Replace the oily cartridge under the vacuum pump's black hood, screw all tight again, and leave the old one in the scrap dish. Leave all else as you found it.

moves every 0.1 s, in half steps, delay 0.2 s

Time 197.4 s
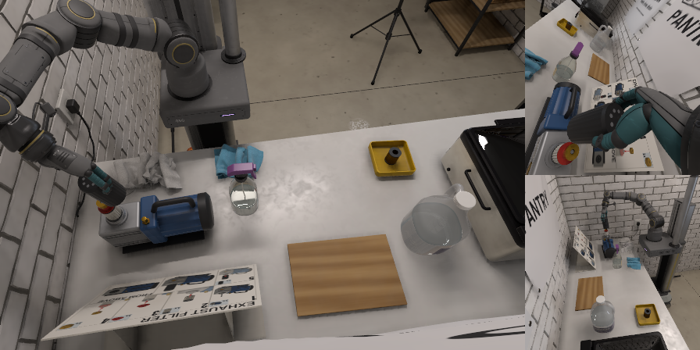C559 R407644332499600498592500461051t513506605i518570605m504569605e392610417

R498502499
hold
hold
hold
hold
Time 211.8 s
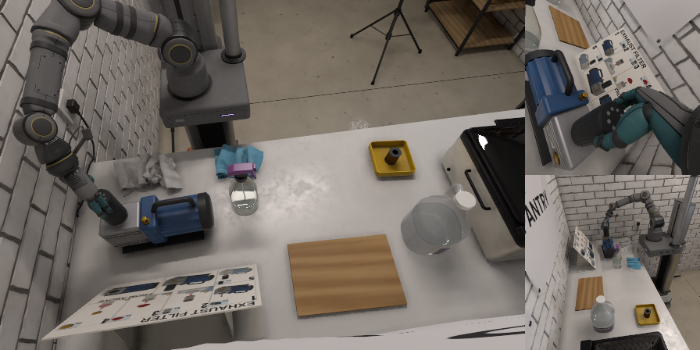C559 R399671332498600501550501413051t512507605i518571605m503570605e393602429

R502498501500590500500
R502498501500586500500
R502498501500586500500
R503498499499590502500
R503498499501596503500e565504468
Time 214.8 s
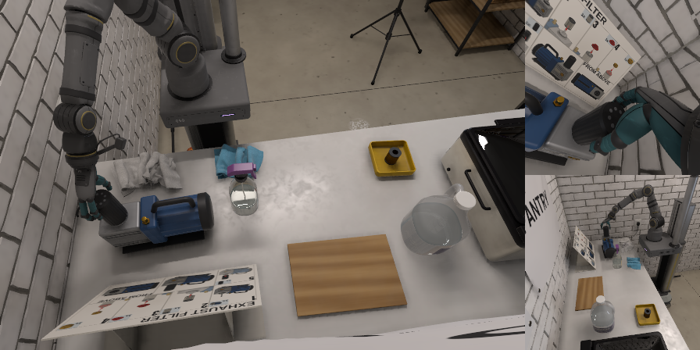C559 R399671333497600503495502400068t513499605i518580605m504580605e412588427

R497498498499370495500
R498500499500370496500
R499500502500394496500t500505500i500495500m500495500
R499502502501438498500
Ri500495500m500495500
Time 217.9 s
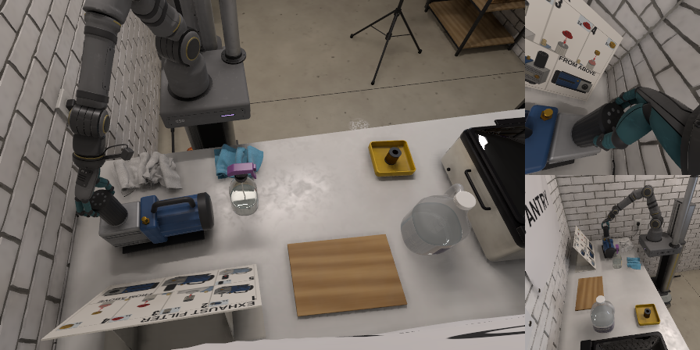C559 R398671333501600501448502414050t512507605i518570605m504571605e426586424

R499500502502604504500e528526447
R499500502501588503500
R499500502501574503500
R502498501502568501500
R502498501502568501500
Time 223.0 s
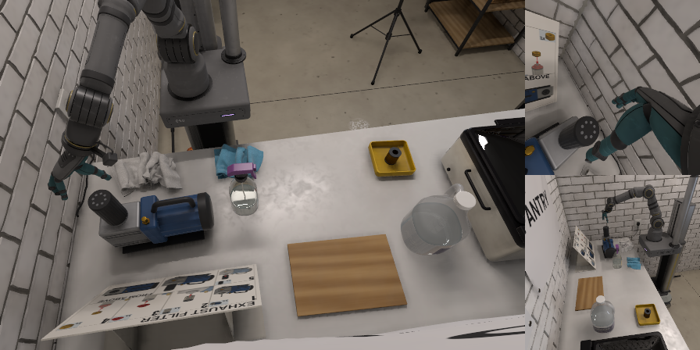C559 R397650334501600501411501455081t513490603i518588605m504589606e435585423

done
